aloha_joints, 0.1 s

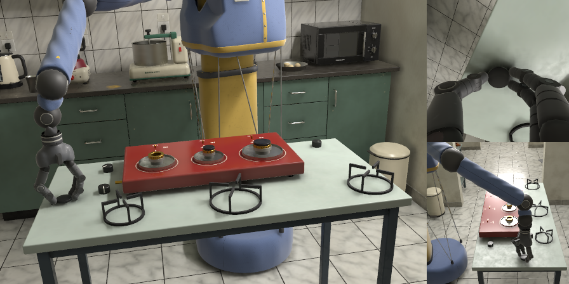R joints 82 70 -121 57 -55 17 -20, 624 -936 22, 0 0 -100, -23 97 0, 41, tips 0 -32 176, 15 32 178, -15 33 178. Torso joints 863. Base. Camera 1953 -950 632, -87 35 -34, 39 92 -5
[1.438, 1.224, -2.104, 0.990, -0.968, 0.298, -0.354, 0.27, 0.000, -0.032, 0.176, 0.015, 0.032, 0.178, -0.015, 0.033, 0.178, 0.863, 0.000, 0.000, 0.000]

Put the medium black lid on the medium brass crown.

[1.454, 1.234, -2.102, 1.004, -0.982, 0.285, -0.357, 0.17, 0.000, -0.022, 0.174, 0.015, 0.025, 0.177, -0.015, 0.024, 0.176, 0.863, 0.000, 0.000, 0.000]
